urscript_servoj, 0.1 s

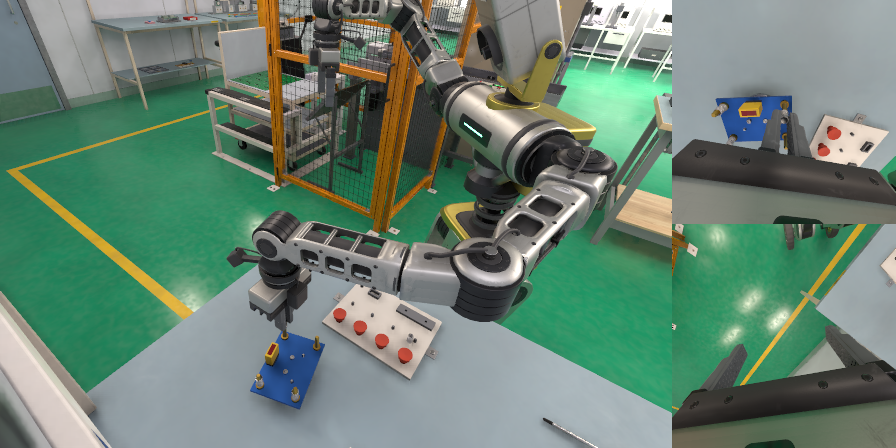R joints -19 125 36 105 -55 92 -147, 377 -317 359, 0 0 -100, 0 100 0, 110. L joints 81 34 -87 70 -96 85 -9, 549 217 108, 0 0 -100, -71 -70 0, 10. Torso joints 477. Base. Camera 565 616 647, -20 -76 -61, -98 21 6
servoj([-0.3387, 2.1876, 0.6239, 1.8330, -0.9597, 1.6029, -2.5724]) # right
rq_move(0) # right
servoj([1.4138, 0.5866, -1.5209, 1.2147, -1.6781, 1.4922, -0.1628]) # left
rq_move(231) # left
set_torso([0.477])
set_base([0.000, 0.000, 0.0000])

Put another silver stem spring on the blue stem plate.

servoj([1.4101, 0.5862, -1.5220, 1.2143, -1.6803, 1.4874, -0.1623]) # left
rq_move(254) # left
